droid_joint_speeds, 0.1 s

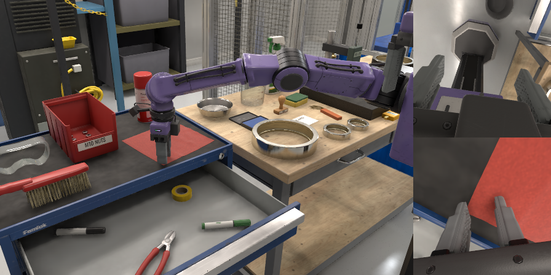R joints 110 24 -35 35 51 -89 -149, 582 -593 142, 2 -2 -100, -71 -70 0, 33. L joints 144 6 74 66 94 133 -170, 424 -15 474, 0 0 -100, 0 -100 0, 94. Torso joints 762. Camera 1040 226 683, -53 -71 -46, -80 60 0

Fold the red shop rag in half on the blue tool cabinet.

[-0.28, 0.11, 0.12, -0.55, 0.07, -0.42, 0.38, 0.65, 0.00, -0.01, 0.00, -0.01, 0.00, 0.00, 0.00, 0.00, 0.000]
